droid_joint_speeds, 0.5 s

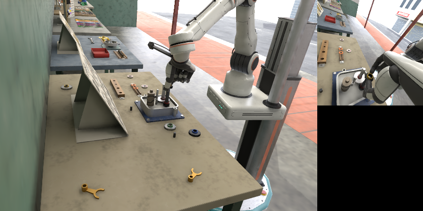R joints -36 21 100 -63 116 127, 479 145 127, 13 -17 -98, -51 -86 8, 16, tips 25 41 155, 25 92 157, 9 65 88, -15 62 78, -32 60 71. Torso joints 463. Base. Camera 725 1117 534, -19 -87 -45, -98 16 9

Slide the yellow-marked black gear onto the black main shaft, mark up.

[-0.02, 0.09, -0.08, -0.10, 0.13, -0.04, 0.99, 0.000, 0.000, 0.000, 0.000, 0.000, 0.000, 0.000, 0.000, 0.000, 0.000, 0.000, 0.000, 0.000, 0.000, 0.000, 0.000, 0.000, 0.000, 0.000]
